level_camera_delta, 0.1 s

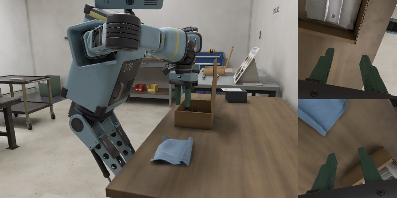R 130 237 936, 0 100 0, -67 0 74, 36. L 207 236 1279, 0 100 0, -95 0 30, 44. Base. Camera 378, 0 23 97, 100 1 0

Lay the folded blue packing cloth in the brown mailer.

R500500499 L500500499 B493469499
